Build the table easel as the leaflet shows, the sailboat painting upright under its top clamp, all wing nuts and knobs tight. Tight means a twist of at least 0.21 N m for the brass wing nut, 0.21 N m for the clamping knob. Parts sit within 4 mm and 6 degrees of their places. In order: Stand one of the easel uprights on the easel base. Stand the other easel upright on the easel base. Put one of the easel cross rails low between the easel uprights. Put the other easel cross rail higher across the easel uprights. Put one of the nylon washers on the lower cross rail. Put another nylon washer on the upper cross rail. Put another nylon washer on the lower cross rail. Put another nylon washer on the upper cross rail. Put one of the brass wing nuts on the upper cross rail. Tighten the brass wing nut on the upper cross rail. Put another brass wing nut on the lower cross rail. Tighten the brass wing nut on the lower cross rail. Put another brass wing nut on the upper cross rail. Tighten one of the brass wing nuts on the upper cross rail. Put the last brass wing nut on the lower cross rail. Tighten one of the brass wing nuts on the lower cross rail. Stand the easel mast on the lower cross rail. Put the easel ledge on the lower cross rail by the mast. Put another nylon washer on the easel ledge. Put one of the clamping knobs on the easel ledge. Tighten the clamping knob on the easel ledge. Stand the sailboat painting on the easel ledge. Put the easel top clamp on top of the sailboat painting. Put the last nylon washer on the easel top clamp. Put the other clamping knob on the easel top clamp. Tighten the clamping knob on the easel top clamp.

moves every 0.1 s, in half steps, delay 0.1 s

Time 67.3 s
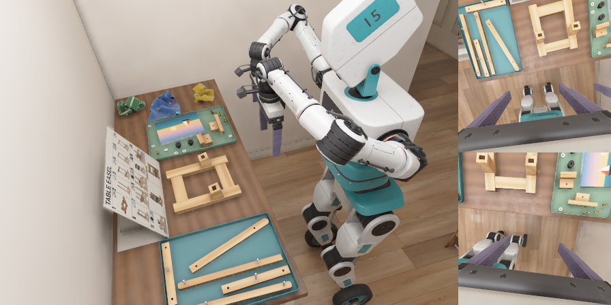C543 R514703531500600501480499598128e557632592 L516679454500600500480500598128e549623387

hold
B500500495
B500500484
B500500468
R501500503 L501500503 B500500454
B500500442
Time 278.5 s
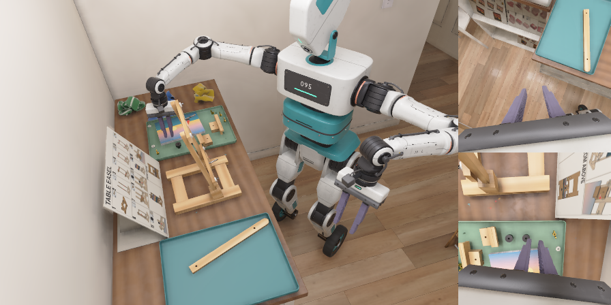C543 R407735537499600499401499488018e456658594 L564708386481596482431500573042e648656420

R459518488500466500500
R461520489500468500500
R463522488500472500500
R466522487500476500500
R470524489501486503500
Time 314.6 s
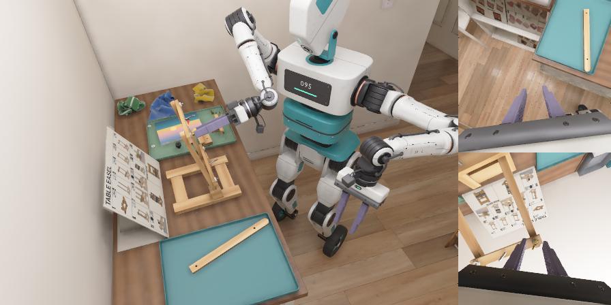C543 R454666456407523472518460410042e498610535 L564708386481596482431500573042e648656419

R500502500600476528500e499502497
R501500498600476528500e497504501
R499500497598476527500
R498498499598476527500e497500501
R500498500600476528500
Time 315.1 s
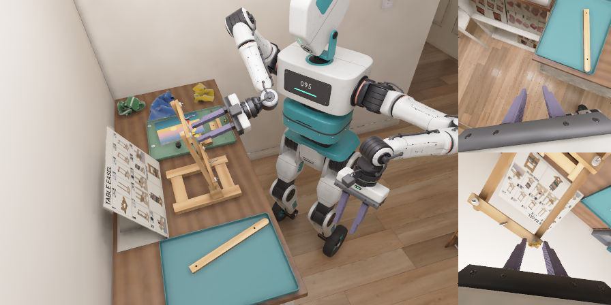C543 R454666456407523472536553423042e498610535 L564708386481596482431500573042e648656419

R500500500601476526500e496500503
R500498500599476526500
R498500499598476527500
R500500500600476528500
R500502500596476526500
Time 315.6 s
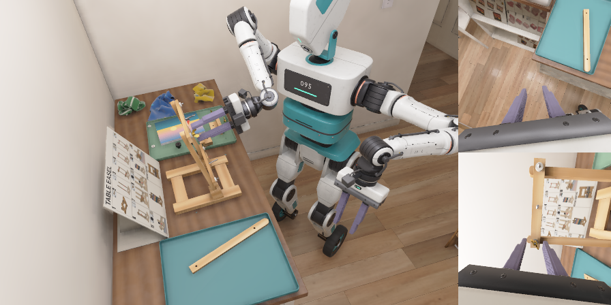C543 R454666456407523473522597508042e499609535 L564708386481596482431500573042e648656419

R500498500562484515500
R500500500522494505500
hold
R500500500500500500497
hold
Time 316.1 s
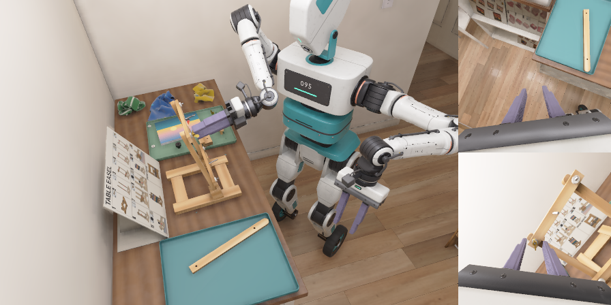C543 R454666456407523473509589544042e503608535 L564708386481596482431500573042e648656419

hold
R500500500500502500497
hold
R500500500500500500497
hold
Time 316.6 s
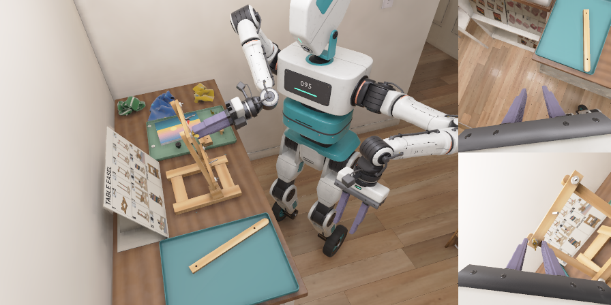C543 R454666456406524473510589544033e503608534 L564708386481596482431500573042e648656419

R498500499500500500497
hold
R500500500500500500497
hold
R500500500498500499497
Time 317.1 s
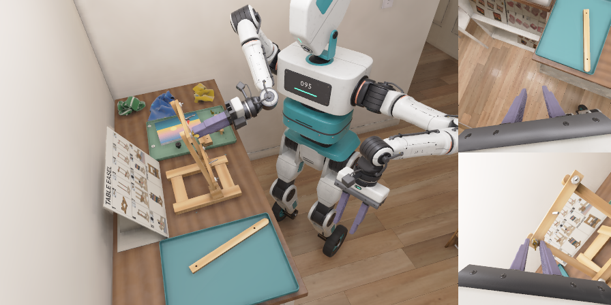C543 R454666456407524473510589544027e503608534 L564708386481596482431500573042e648656419

hold
R500500500500500500497
hold
R500500500500500500497
hold
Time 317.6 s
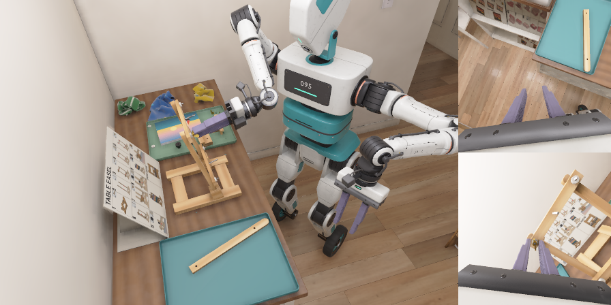C543 R454666456407524473510589544018e502608535 L564708386481596482431500573042e648656419

R500500500500500500497
hold
R500500500500500500497
hold
R500500500500500500497
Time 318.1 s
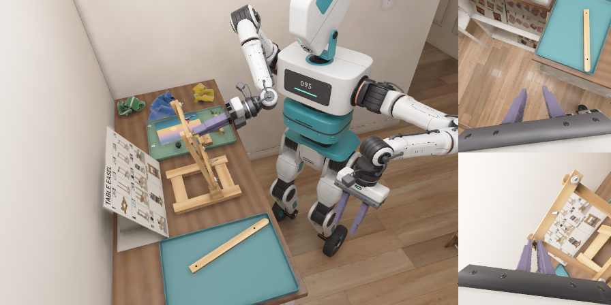C543 R454666456407524473510589544012e502608535 L564708386481596482431500573042e648656419

hold
R500500500500500500497
R500500500496500500500
R500500500462508490500
R500500500423518479500
R500500500405524475500
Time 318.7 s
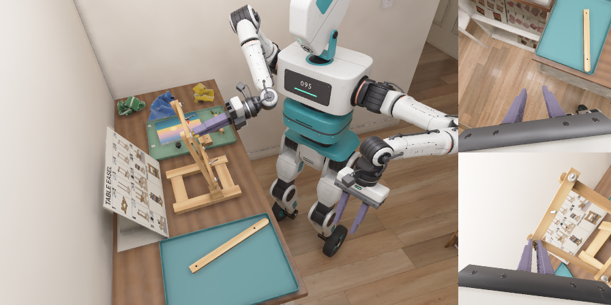C543 R454666456407524473514593533011e501608535 L564708386481596482431500573042e648656419

R500500500402524473500
R500500500400524472500e474514503
R499500502399524474500
R500500500399524474500
R500500500400524472500
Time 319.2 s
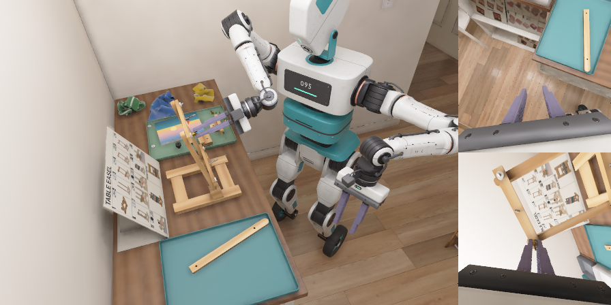C543 R454666456407523472536574443011e494613535 L564708386481596482431500573042e648656419

R500498500402524473500
R500498500402524473500e474520498
R500498500400524472500
R500498500400524472500
R500500500400526472500
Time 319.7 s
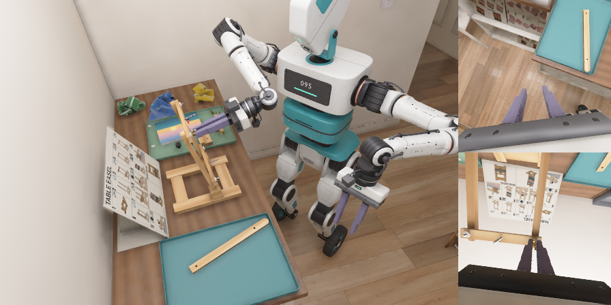C543 R454666456407523471526487404011e485619535 L564708386481596482431500573042e648655419

R500500500402526473500e477530497
R502500501401524474500
R502500501399524474500e483522498
R500500500400524472500e492508498
R500500500402524473500e501500498
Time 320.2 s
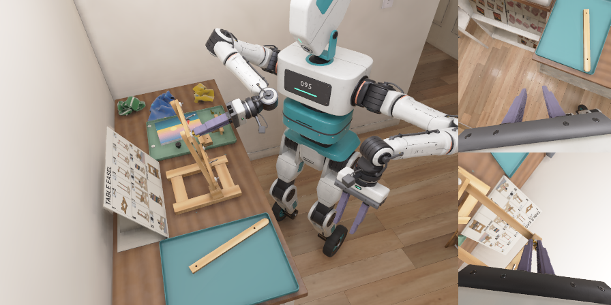C543 R454666457407522472493412454011e478627534 L564708386481596482431500573042e648656419

R500500500402524473500e503500499
R501500498400524472500e498504499
R501500498400524472500e499502497
R500500500400524472500e503498499
R502500501400524472500e500500500
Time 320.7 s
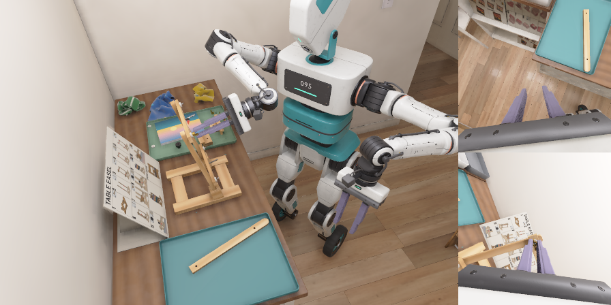C543 R454666456406521472468417546011e478627534 L564708386481596482431500573042e648656419

R502500501400524472500e500500500
R500500500401524470500e503498499
R500502500401524470500e500502500
R500502500400524472500e500502500
R500502500402524473500e494510499
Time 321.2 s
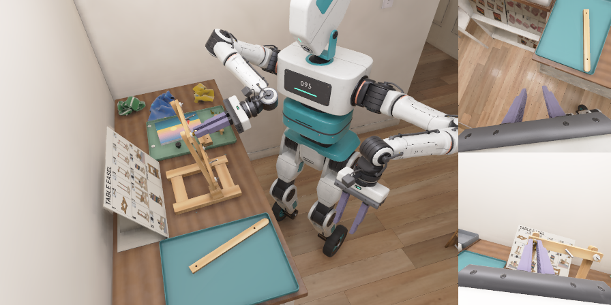C543 R454667456406522473472499596011e478627534 L564708386481596482431500573042e648656419

R500502500402524473500
R500502500404522474500e477534497
R498502499437514482500
R500502500477506493500
R500502500
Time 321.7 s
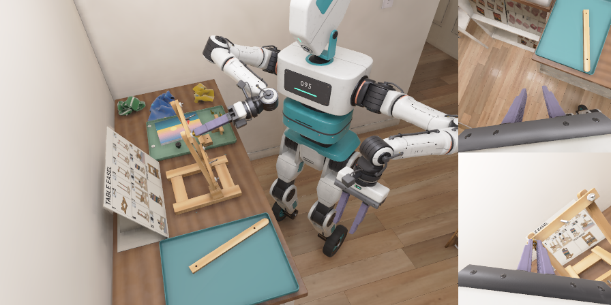C543 R454666456406523473499574567011e475632534 L564708386481596482431500573042e648656419

hold
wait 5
R500502500501500498532
hold
hold
hold
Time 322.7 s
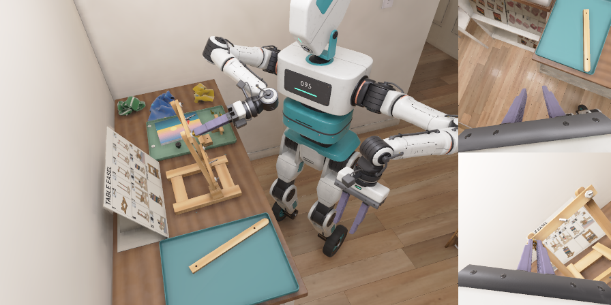C543 R454666456406523474500575566011e475633533 L564708386481596482431500573042e648656419

hold
hold
R500500500504498502500
R500500500535490511500
R499498502572482521500e518468505
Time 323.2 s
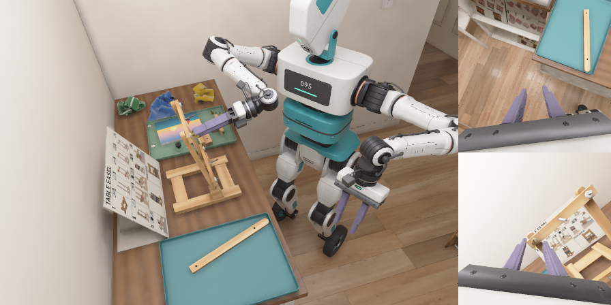C543 R454667456407523473500575567043e475633533 L564708386481596482431500573042e648656419

R499498502595478525500
R500498500598476527500e528462503
R498500499598476527500
R500500500601476526500e530466502
R500500500601478526500
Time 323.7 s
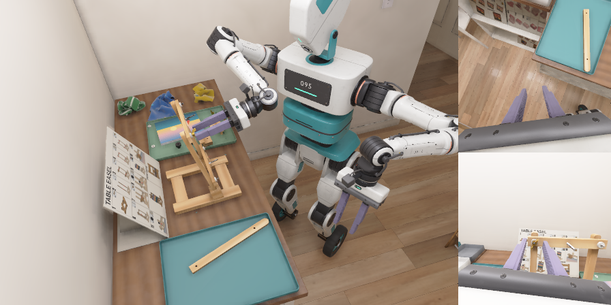C543 R454667456406522473472500596043e481624535 L564708386481596482431500573042e648656419

R503500499598476527500e532470498
R500500500598476527500
R500500500600476528500
R500502500601476526500e532476498
R503500499599476526500
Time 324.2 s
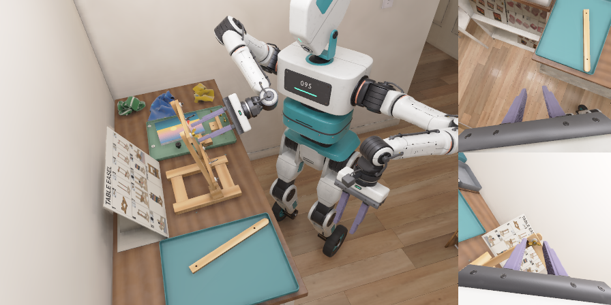C543 R454667456406521473468418546043e489616535 L564708386481596482431500573042e648656419

R502498501598476527500
R500500500600476528500e533482497
R500500500600476528500
R501498498598476527500e507496499
R500500500598476527500
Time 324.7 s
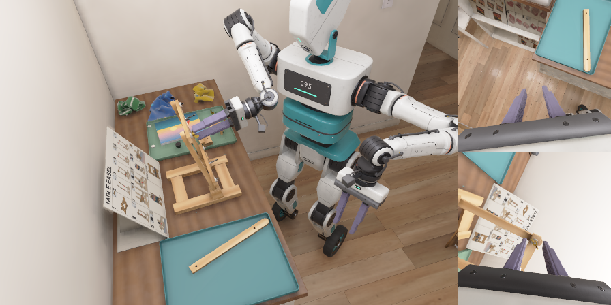C543 R454666456407522472493411454043e497611535 L564708386481596482431500573042e648656419

R500500500598476527500e498502499
R502500501600476528500
R500500500600476528500e503498499
R500498500600476528500e496502500
R500498500598476527500
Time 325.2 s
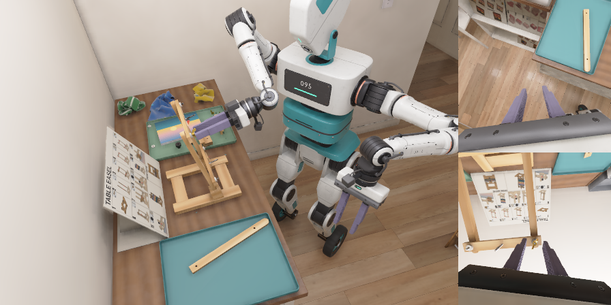C543 R454666456407523471526486404043e498610535 L564708386481596482431500573042e648656419

R500500500598476527500e499500502
R502498501600476528500
R500500500600476528500e497502501
R500500500600476528500
R500502500599476526500e500500500
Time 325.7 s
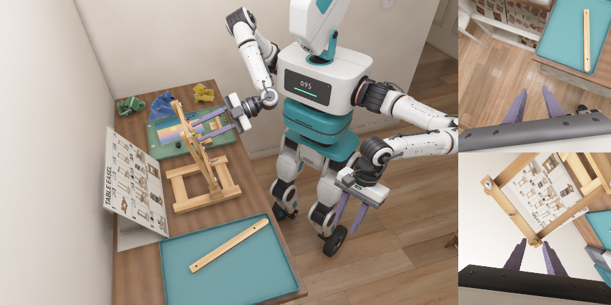C543 R455666456407523472535574443043e498610535 L564708386481596482431500573042e648656419

R500500500598476527500e494502499
R500502500600476528500
R500500500598476527500
R503498499565484517500
R500500500526494506500
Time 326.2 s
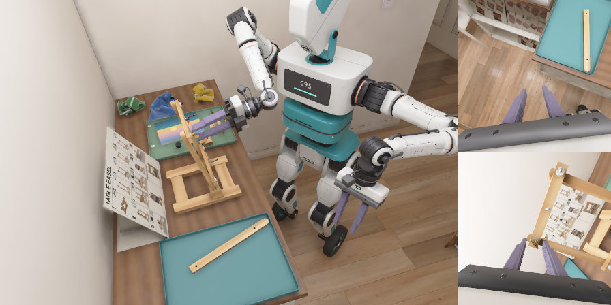C543 R455666456407523473513593533043e500609534 L564708386481596482431500573042e648656419

hold
R500500500500500500497
hold
hold
R500500500498500499497
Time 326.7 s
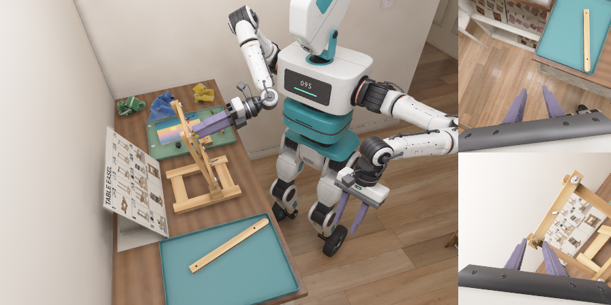C543 R455666456407523473509589545040e501609534 L564708386481596482431500573042e648656419

hold
R500500500500500500497
hold
R500500500500500500497
hold
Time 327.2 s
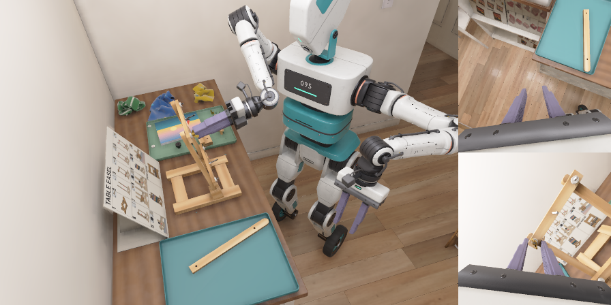C543 R455666456407523473509589544034e501609535 L564708386481596482431500573042e648656419

R500500500500500500497
hold
R500500500500500500497
hold
R500500500500500500497
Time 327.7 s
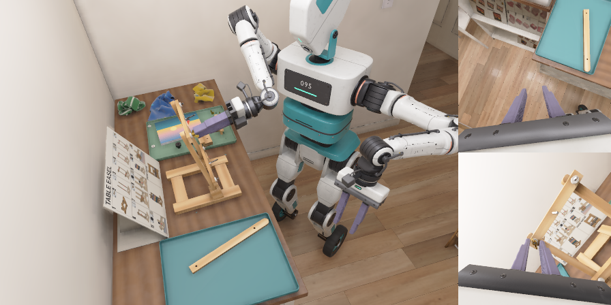C543 R455666456407523473510589544025e501609535 L564708386481596482431500573042e648656419

hold
R500500500500500500497
hold
R500500500500500500497
hold
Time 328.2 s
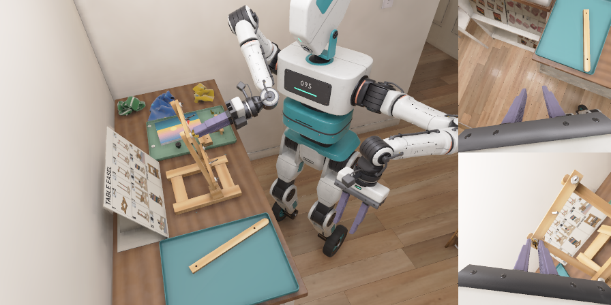C543 R455666456407523473510589544019e501609535 L564708386481596482431500573042e648656419

R500500500500500500497
hold
R500500500500500500497
hold
R500500500500500500497
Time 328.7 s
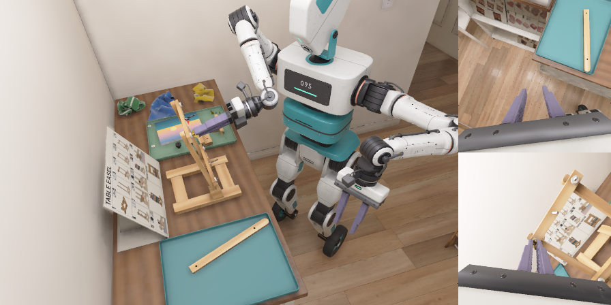C543 R455666456407523473510589544010e501609535 L564708386481596482431500573042e648656419

hold
R500500500500500500497
hold
hold
hold
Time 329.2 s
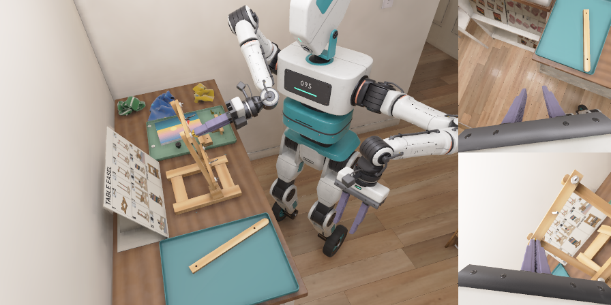C543 R455666456407523473510589544002e501609535 L564708386481596482431500573042e648656419

hold
R500500500500500500507
hold
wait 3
R500500500459510488500
R500500500417520478500
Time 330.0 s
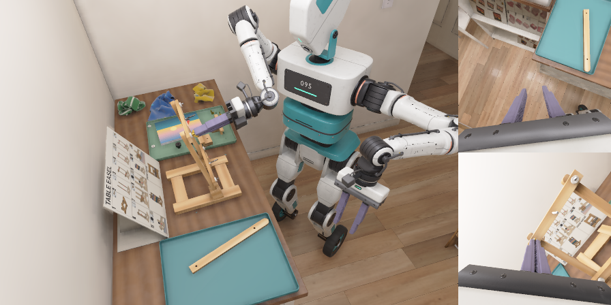C543 R455666456407523473511591541002e501609535 L564708386481596482431500573042e648656419

R497500501402524473500
R498500499408522474500
R500500500441514484500
R500500500479506494500
hold
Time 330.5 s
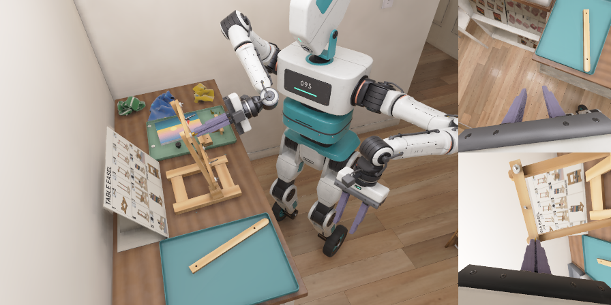C543 R455666456407523472532590469002e494612535 L564708386481596482431500573042e648656419

hold
R500500500459510488500e496504500
R502500501417520478500
R502500501402524473500
R499500502408524474500
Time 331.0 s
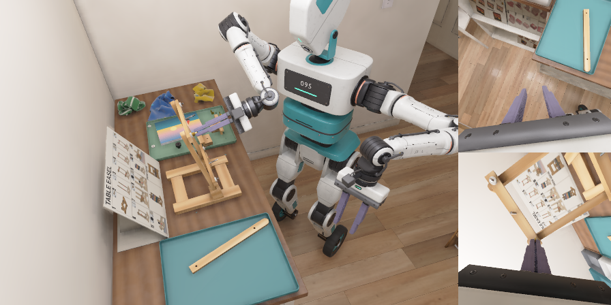C543 R455666456407523472536566435002e492614535 L564708386481596482431500573042e648656419

R500500500441514484500
R500500500
hold
hold
R500500500459510488500
